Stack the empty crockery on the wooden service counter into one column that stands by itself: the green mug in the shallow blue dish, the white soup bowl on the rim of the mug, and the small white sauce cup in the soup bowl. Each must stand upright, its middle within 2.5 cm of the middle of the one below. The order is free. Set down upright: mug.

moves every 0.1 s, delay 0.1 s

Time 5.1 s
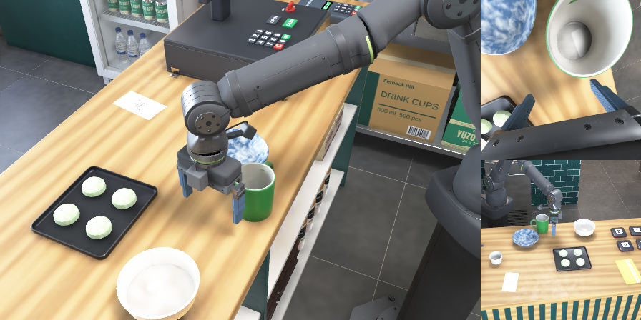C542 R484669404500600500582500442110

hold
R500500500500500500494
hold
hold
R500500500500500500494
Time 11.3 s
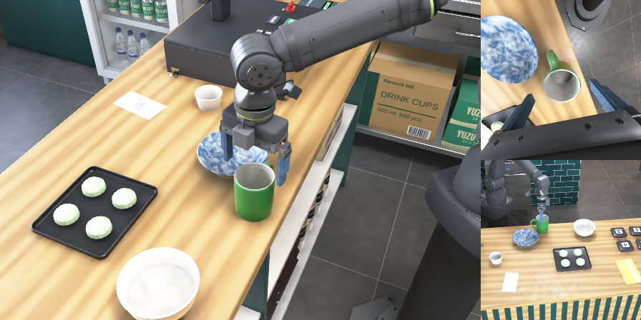C542 R504653413500600500582500442110

R500503500
R500507500
R500513500
R501517500
R501519500
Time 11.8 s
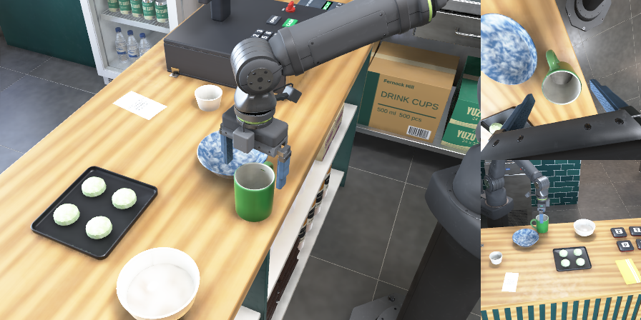C542 R504656413500600500582500442110

R502518500
R501518500
R500519500
R500516500
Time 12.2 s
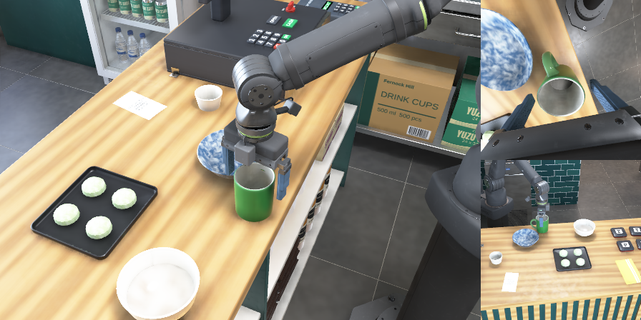C542 R504663413500600500582500442110

R500510501
hold
hold
hold
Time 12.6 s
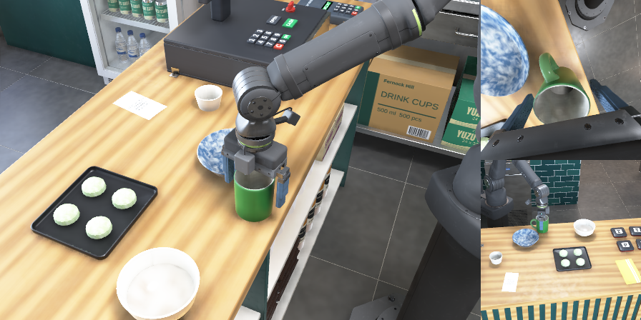C542 R504668413500600500582500442110

R500500500500500500494
hold
hold
hold
R500500500500500500494
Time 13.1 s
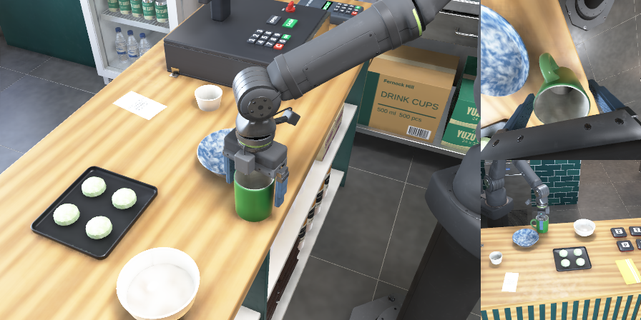C542 R504668413500600500582500442104

hold
R500500500500500500494
hold
R500500500500500500494
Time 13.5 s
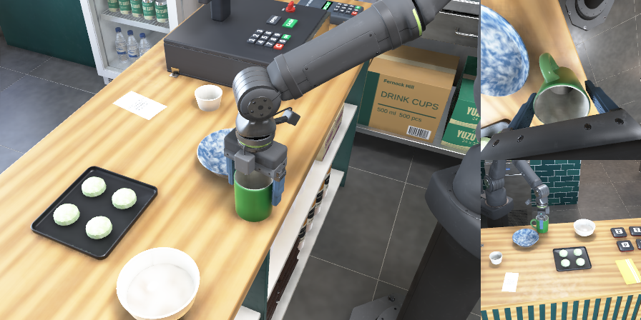C542 R504668413500600500582500442092

hold
R500500500500500500494
hold
R500500500500500500494
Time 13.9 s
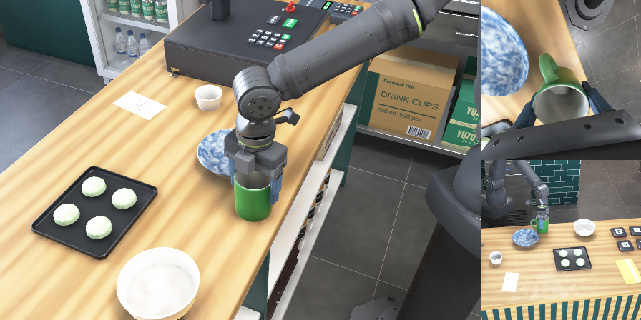C542 R504668413500600500582500442080

hold
R500500500500500500494
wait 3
R500499500
R499497500
R499491501
R499486501
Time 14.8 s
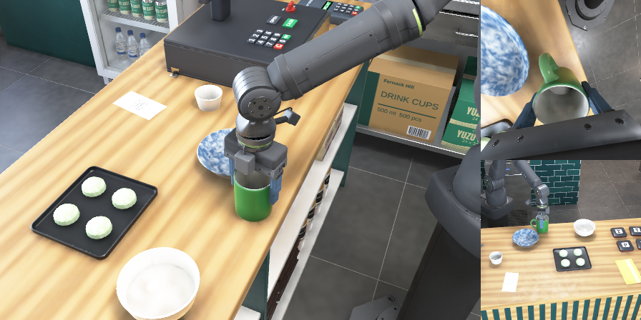C542 R504668413500600500582500442079

R500482500
R500478500
R499474503
R498473508
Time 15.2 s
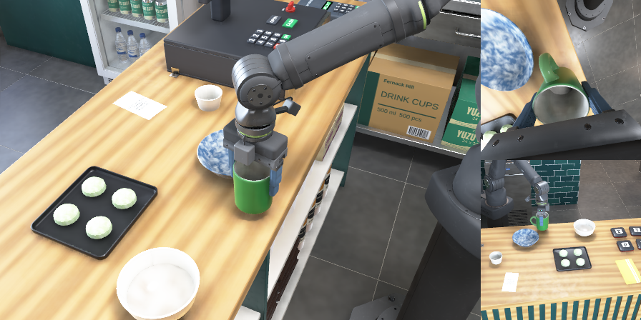C542 R504661413500600500582500442079

R496479516
R494486523
R492495527
R492498527
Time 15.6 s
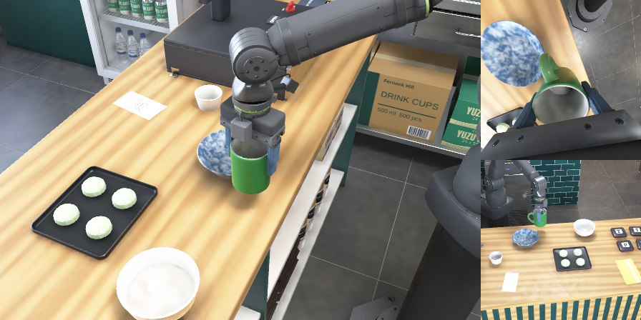C542 R503653419500600500582500442079

R492499527
R492499527
R492500527
R492500527
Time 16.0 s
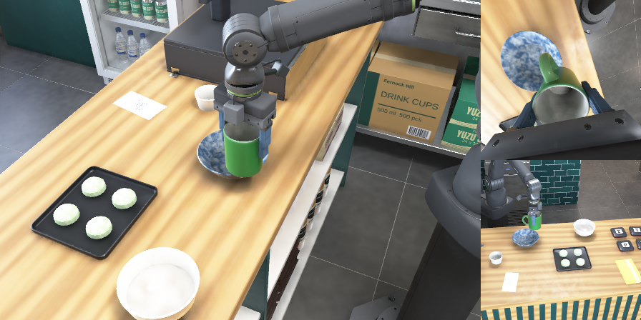C542 R499652430500600500582500442079

R492499527
R492500527
R492504525
R493509521
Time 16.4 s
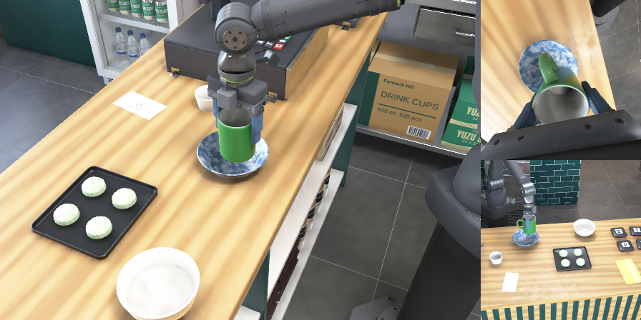C542 R496652441500600500582500442079

R494515515
R496518509
R498517504
R499513502
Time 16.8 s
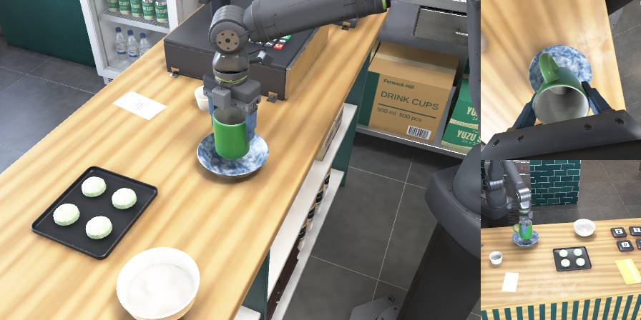C542 R493658448500600500582500442079

R500508501
R500505500
R500502500
hold
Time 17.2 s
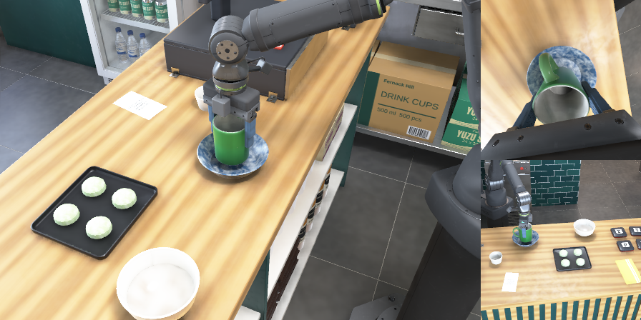C542 R493663449500600500582500442079

hold
hold
R500501500
R501503500
R501506500
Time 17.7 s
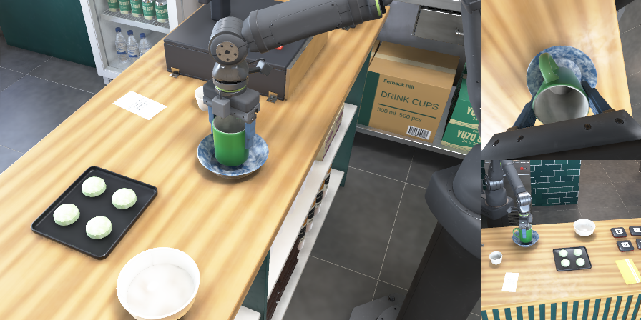C542 R493663449500600500582500442079

R500507500
R500506500
R500504500
hold
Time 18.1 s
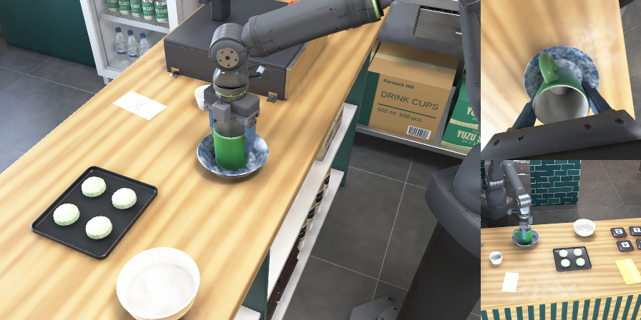C542 R493666449500600500582500442079

hold
R501499500
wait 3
R500501500500500500531
hold
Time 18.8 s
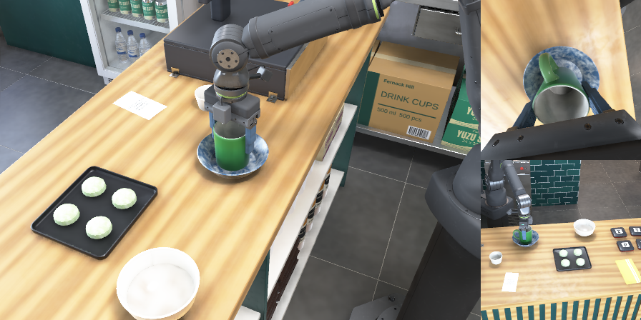C542 R493667449500600500582500442079

hold
hold
hold
hold
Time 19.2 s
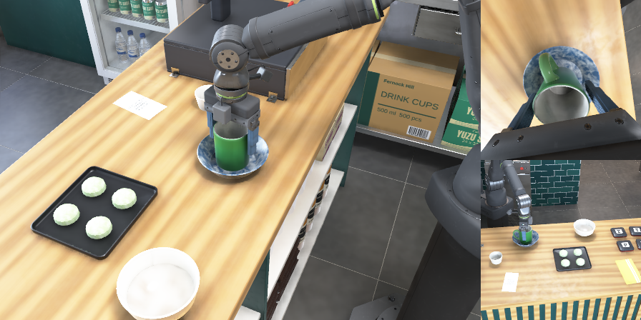C542 R493667449500600500582500442102

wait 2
R500499500
R500497500
R500493500
R500489500
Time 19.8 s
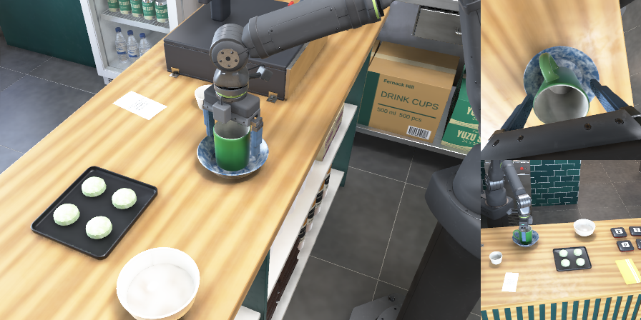C542 R493666449500600500582500442110

R500485500
R500482501
R500477502
R499473502
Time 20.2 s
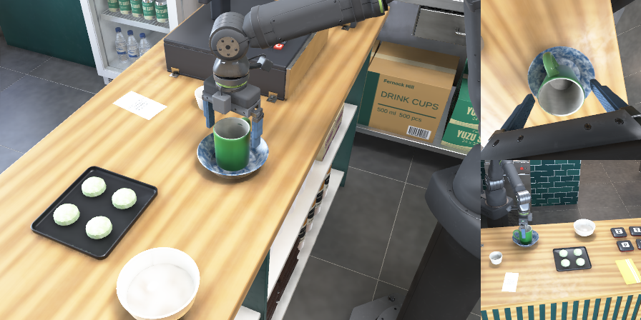C542 R493660449500600500582500442110

R500470499
R499468495
R499471485
R498475475
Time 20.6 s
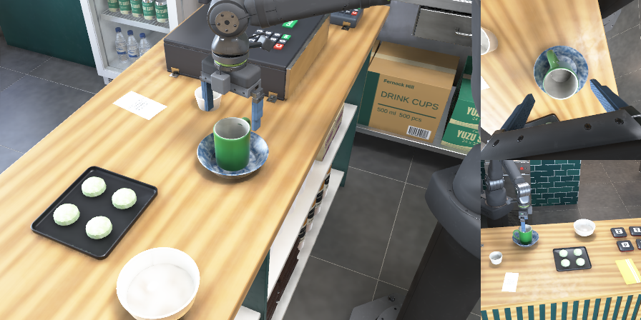C542 R493647448499600500582501442110

R497486466
R496494463500500501495
R495501459501500502500
R495502459502500502494
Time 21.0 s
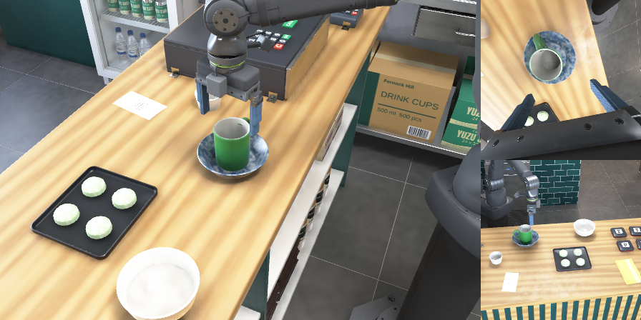C542 R492642434499600501582501442110

R494502458502500502500
R494500458501500503494
R495501457501500503500
R496501458501500502494
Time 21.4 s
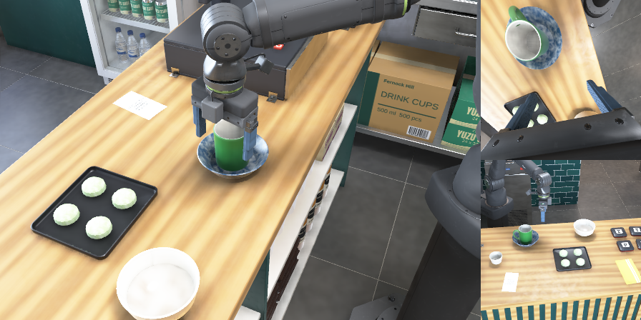C542 R490642416495600503582506442098

R496501458502499502500
R496499460502500503494
R495500458501500503500
R494501460501500503494
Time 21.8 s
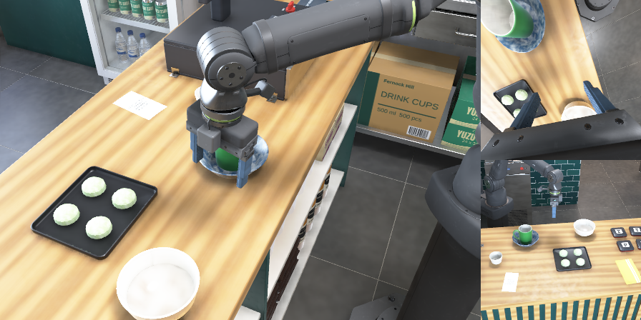C542 R488642399492599506581510443086

R494502458501500502500
R494500459502500503494
R494499459
R495497459501499503494
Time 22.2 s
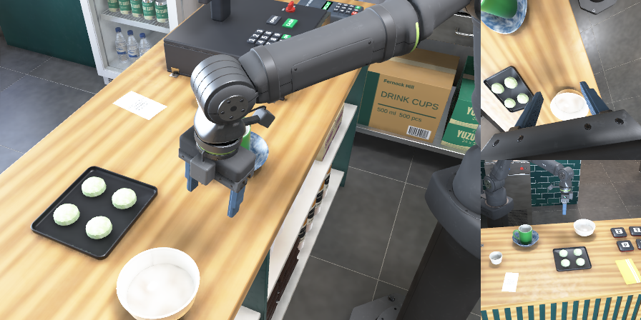C542 R485643382488599509581515443074

R495498459501500503500
R496499459502500503494
R496502459502500502500
R496503460501500502494
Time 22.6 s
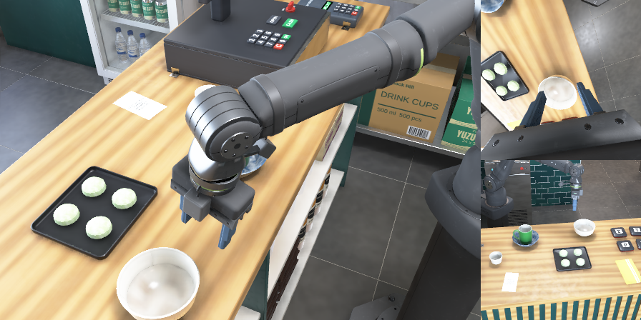C542 R483642365484598511580519443062

R495506464501500503500
R494510468501500502494
R493516480501500501500
R493522489
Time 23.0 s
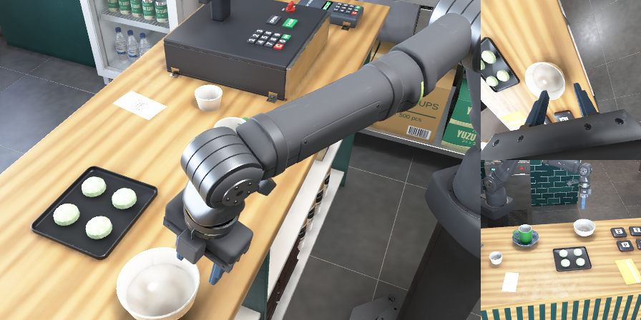C542 R481645351482598513580522444050

R494522497
R496519499
R497514501
R498512502
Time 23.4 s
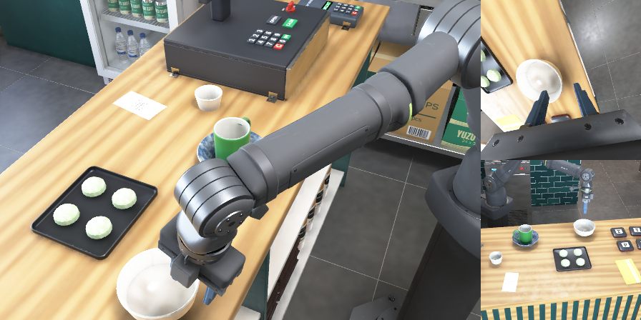C542 R479654349482597513580523444050

R498509502
R499507501
hold
hold
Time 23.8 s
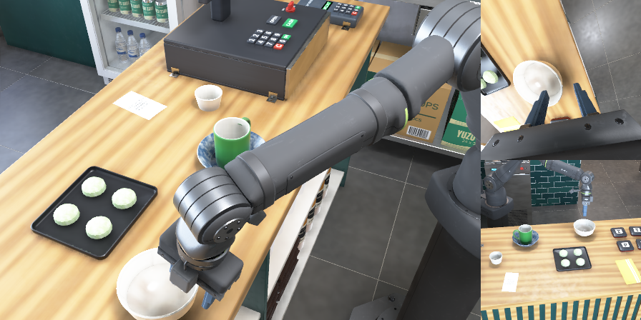C542 R478657350482597513580523444050

hold
R500503501
R499507501500500500496
R498513502
R497517502500500500494
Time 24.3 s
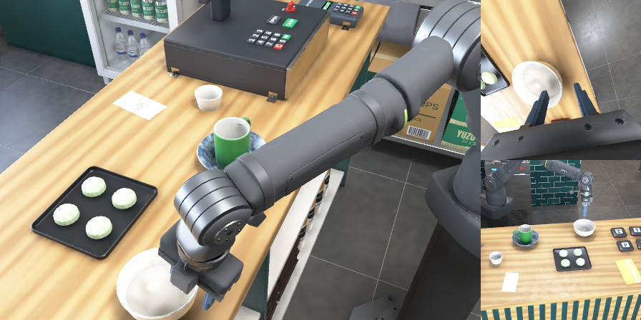C542 R478658350482597513580523444050

R497519502
R497519502
R497520502500500500497
R496519502500500500496
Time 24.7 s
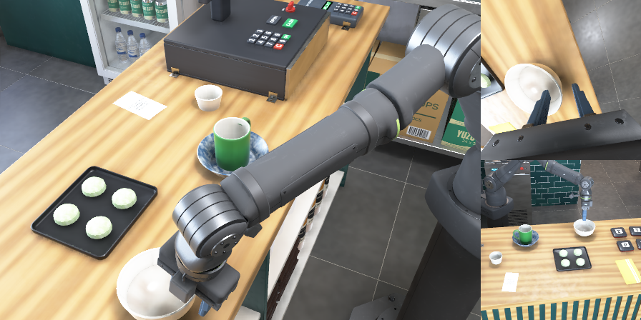C542 R477666351482597513580523444044

R496515502
R497510502
R499506501
hold
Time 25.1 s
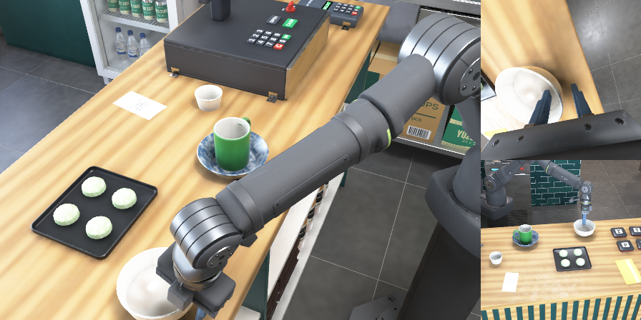C542 R476672352482597513580522444040

hold
hold
R500500500500500500491
hold
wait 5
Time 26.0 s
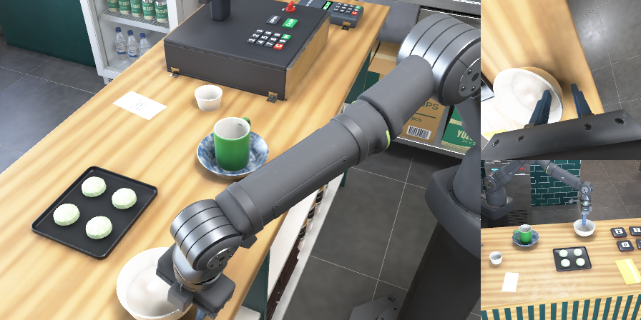C542 R476673352482597513580523444034

R500500500500500500491
hold
R500500500500500500491
hold
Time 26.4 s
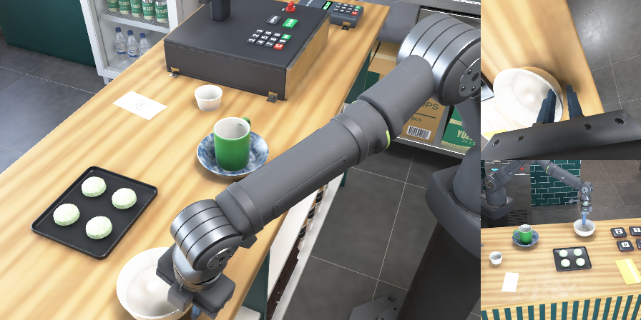C542 R476673352482597513580523444013

R500500500500500500494
hold
R500500500500500500497
R500500500
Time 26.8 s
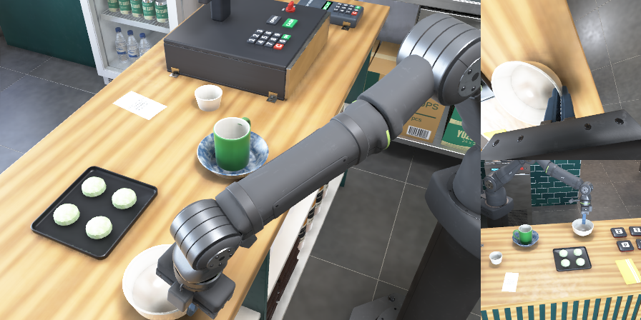C542 R476673352482597513580523444004

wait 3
R500499500
R500497500
R499494500
R499490500
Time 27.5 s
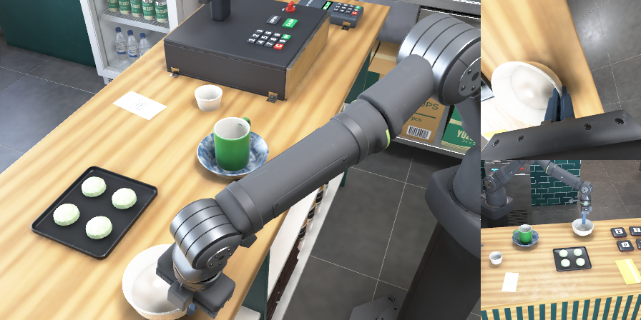C542 R476672352482598513580522444004

R499487500
R499483500
R499481501
R500479502
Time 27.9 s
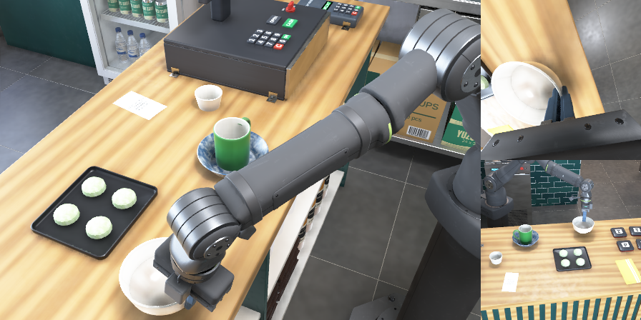C542 R475667352482598513580522444004

R501477505
R502476508
R503476514
R505475519
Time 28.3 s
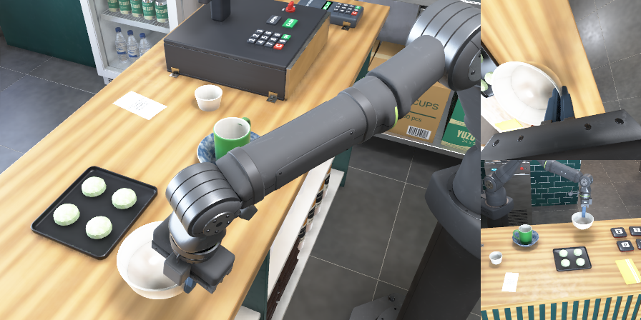C542 R476658354482598513580522444004

R508478524
R509483526
R510488528
R511491529
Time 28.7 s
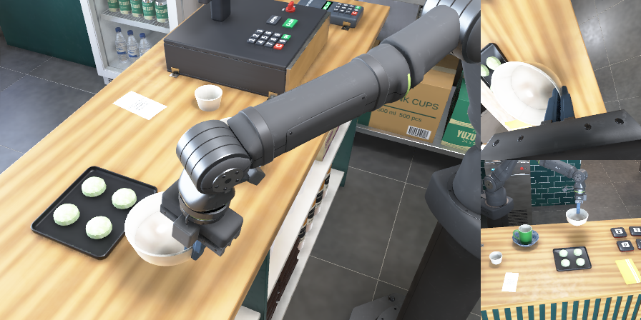C542 R479649364482597513580522444004

R512492531
R511492531
R511492531
R510492530
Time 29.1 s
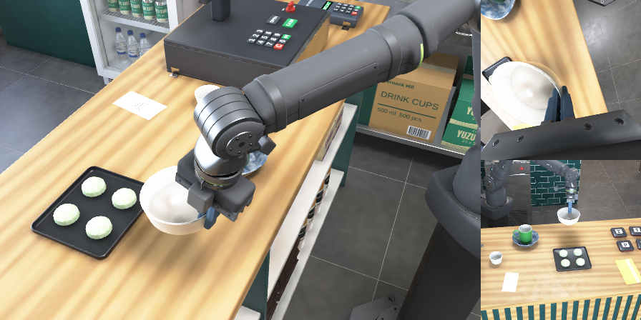C542 R484646377482597513580522444004

R510491530
R510491530
R510491530
R510492531
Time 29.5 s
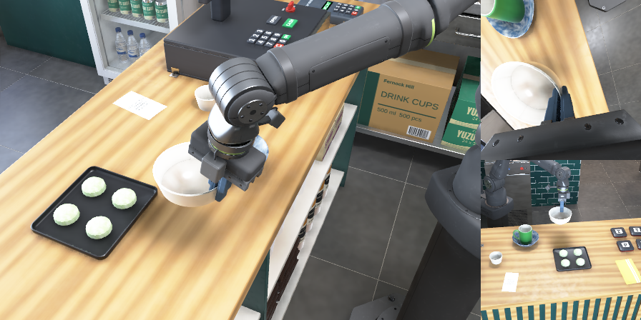C542 R488643389482597513580522444004

R511492532
R511492533
R510492532
R510492532
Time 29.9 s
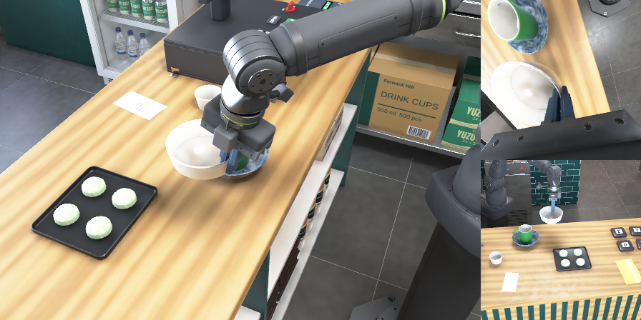C542 R492640403482597513580522444004

R510493530
R511493529
R510493529
R510492532
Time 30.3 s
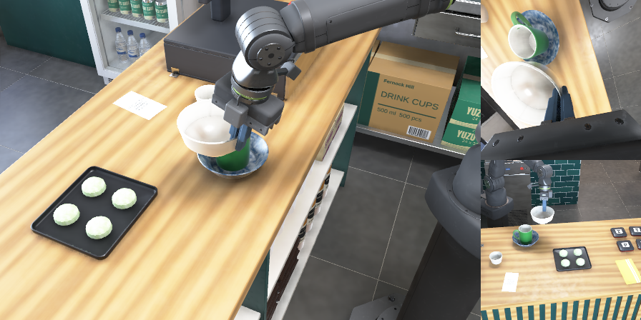C542 R497638415482598513580522444004

R509493532
R509495530
R509497527
R510500526
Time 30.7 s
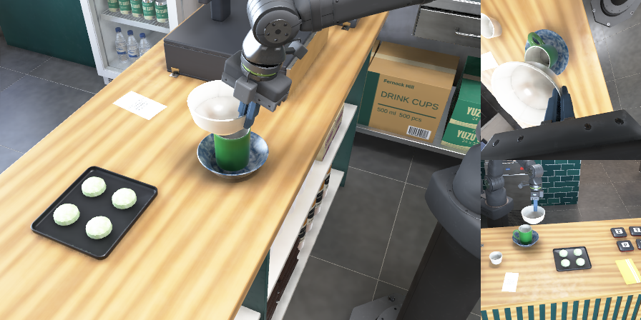C542 R500635428482597513580522444004

R509504524
R507507520
R504509514
R502509508
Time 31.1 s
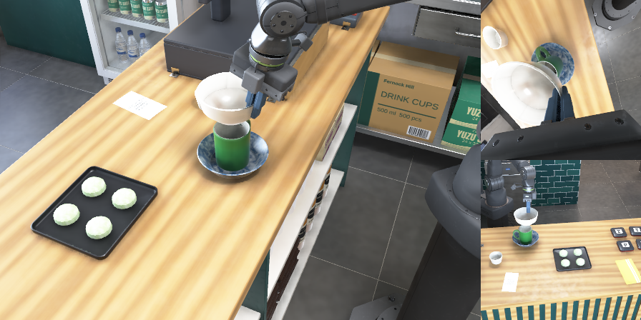C542 R504637437482598513580522444004

R501510504
R501509501
R501507500
R501504499
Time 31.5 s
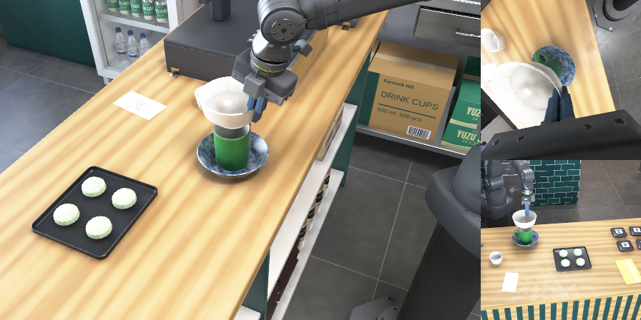C542 R504642438482598513580522444004

R500502500
R500500500
hold
hold
R500501500
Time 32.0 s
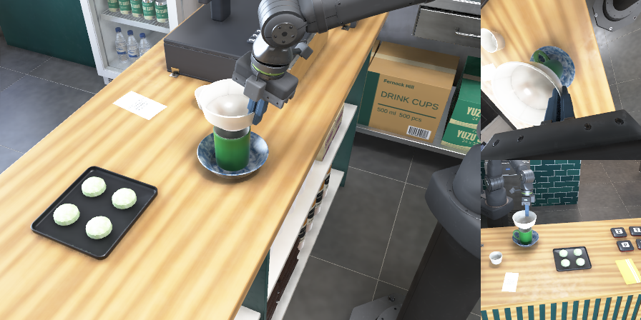C542 R504643438482597513580522444004

R500504500
R499506501
R499507501
R499508501
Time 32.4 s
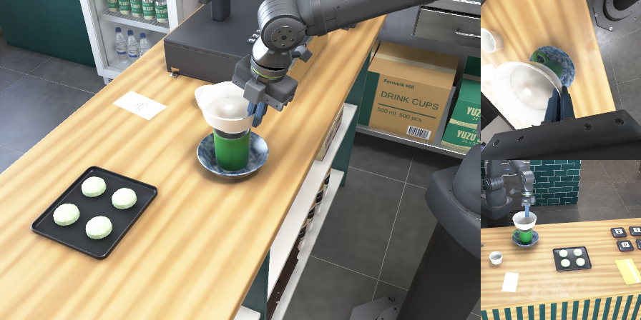C542 R504645438482598513580522444004

R500508500
R500507500
R500504500
R499502500
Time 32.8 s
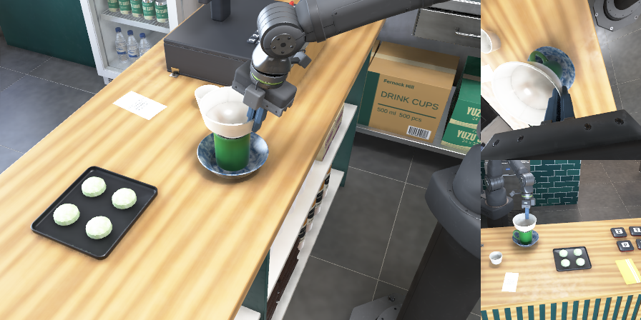C542 R504648438482597513580522444004

hold
hold
R500501500
R499502500
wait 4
R500501500500500500530
hold
hold
hold
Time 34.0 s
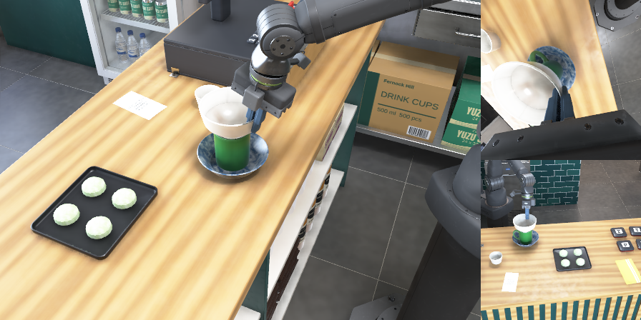C542 R504648438482597513580523444004

hold
hold
hold
hold
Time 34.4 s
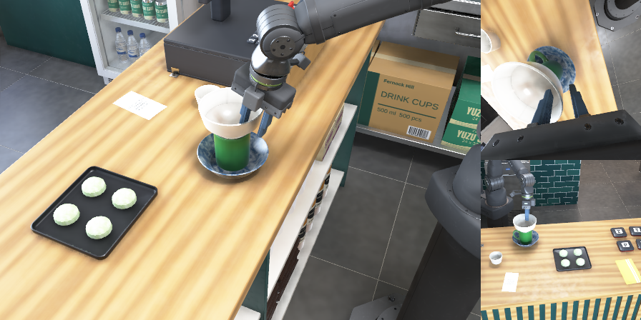C542 R504648438482597513580523444034

R500499499
R501497499
R502494499
R503491499
R503486498
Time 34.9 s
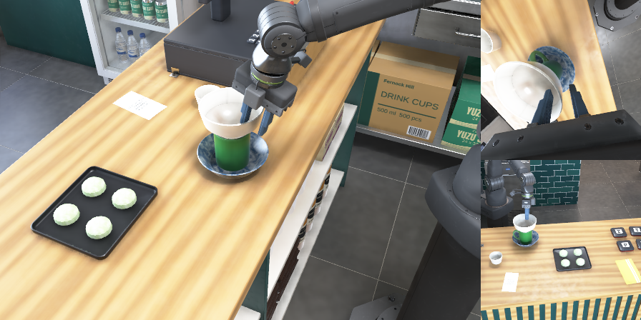C542 R504646438481597513580523444034

R503482498
R503479498
R503476499
R501474504
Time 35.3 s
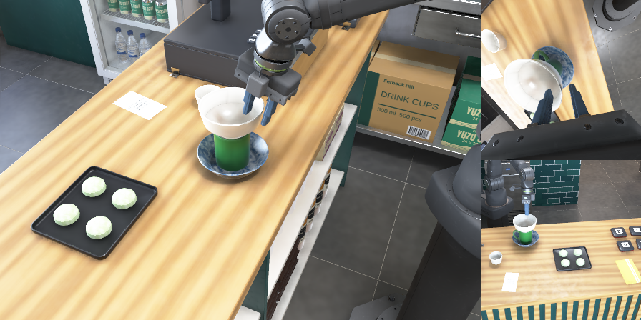C542 R505639437481597513580523444034

R498473511
R493481520499500499500
R489491527498500498507
R486498533498500497500
